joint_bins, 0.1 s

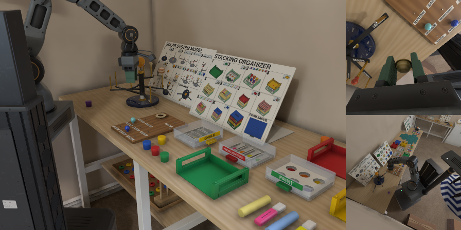R joints 63 15 116 0 49 30, 241 -353 943, 0 -1 -100, -100 5 0, 31. Torso joints 469. Base. Camera -1048 -607 1285, 93 6 -37, 5 -100 -2

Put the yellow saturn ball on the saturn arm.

118 125 129 128 131 139 73 128 128 128 128
